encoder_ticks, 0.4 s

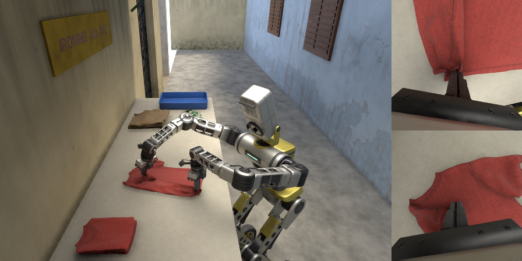R joints 114 41 -123 70 -87 83 97, 564 -383 34, 10 -33 -94, -96 -30 0, 4. L joints 102 -6 -93 81 -77 88 21, 378 -112 29, 0 1 -100, -90 -43 0, 2. Torso joints 231. Base. Camera 979 819 923, -48 -75 -45, -84 54 -1
3339,2511,644,2839,1055,2990,3157,4,3211,1983,985,2966,1170,3047,2288,2,231,0,0,2048

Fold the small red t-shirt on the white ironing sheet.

3362,2510,653,2843,1050,3001,3121,5,3211,1983,985,2966,1170,3047,2288,0,231,0,0,2048
